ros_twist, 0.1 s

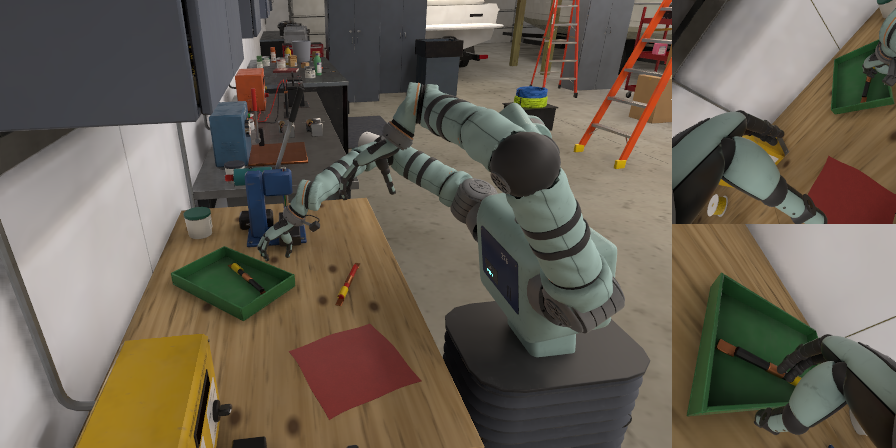R 613 -307 90, 4 -11 -99, 99 11 2, 45, tips 13 11 104, 18 68 105, 3 68 105. L 403 -34 373, 0 0 -100, -100 0 0, 81, tips 13 10 103, 18 -89 104, 3 -90 105. Camera 566 845 727, -10 -90 -43, -99 12 -3

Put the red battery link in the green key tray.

right_twist: {linear: {x: -0.240, y: 0.042, z: -0.013}, angular: {x: 0.03, y: 0.02, z: -0.59}}
right_gripper: {position: 0.046}
right_thumb: {thumb_x: 0.000, thumb_y: 0.000, thumb_z: 0.000}
right_index: {index_x: 0.000, index_y: 0.000, index_z: 0.000}
right_middle: {middle_x: 0.000, middle_y: 0.000, middle_z: 0.000}
left_twist: {linear: {x: 0.005, y: 0.000, z: -0.001}, angular: {x: 0.00, y: 0.00, z: 0.00}}
left_gripper: {position: 0.081}
left_thumb: {thumb_x: 0.000, thumb_y: 0.000, thumb_z: 0.000}
left_index: {index_x: 0.000, index_y: 0.000, index_z: 0.000}
left_middle: {middle_x: 0.000, middle_y: 0.000, middle_z: 0.000}
